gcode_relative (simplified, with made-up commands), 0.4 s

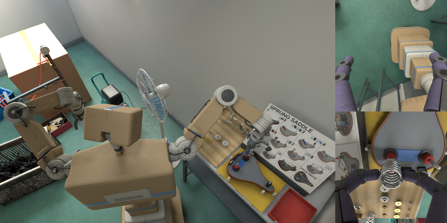R 75 -656 152, 0 0 -100, -55 84 0, 32, tips 0 -25 130, 0 23 131. L 331 238 264, 0 0 -100, 0 -100 0, 126, tips 0 75 146, 0 -74 147. Base. Camera -414 -197 1203, 63 -3 -77, -13 -99 -7

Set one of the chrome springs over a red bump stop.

T1 G91 G1 X-0.8 Y-0.5 Z-36.4 A0.0 B0.0 C0.0 S17.5
